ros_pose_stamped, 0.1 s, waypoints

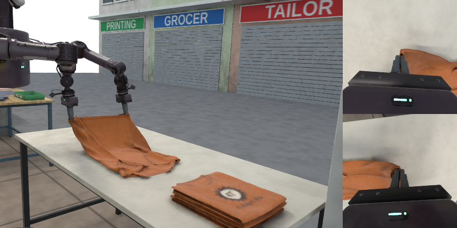R 331 124 179, 9 6 -99, -58 81 0, 3. L 625 336 178, 16 12 -98, 58 -81 0, 2. Base. Camera 660 -1599 524, 13 98 -18, 99 -12 5
right_pose: {position: {x: 0.3310, y: 0.1243, z: 0.1790}, orientation: {x: -0.304, y: 0.951, z: 0.017, w: 0.053}}
right_gripper: {position: 0.0031}
left_pose: {position: {x: 0.6250, y: 0.3363, z: 0.1784}, orientation: {x: -0.947, y: -0.304, z: -0.096, w: 0.031}}
left_gripper: {position: 0.0022}
base: {forward: 0.0000, left: 0.0000, turn_left: 0.000}

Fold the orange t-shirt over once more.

right_pose: {position: {x: 0.3311, y: 0.1227, z: 0.1792}, orientation: {x: -0.304, y: 0.951, z: 0.018, w: 0.053}}
right_gripper: {position: 0.0000}
left_pose: {position: {x: 0.6256, y: 0.3358, z: 0.1785}, orientation: {x: -0.947, y: -0.306, z: -0.092, w: 0.032}}
left_gripper: {position: 0.0000}
base: {forward: 0.0006, left: -0.0006, turn_left: 0.000}
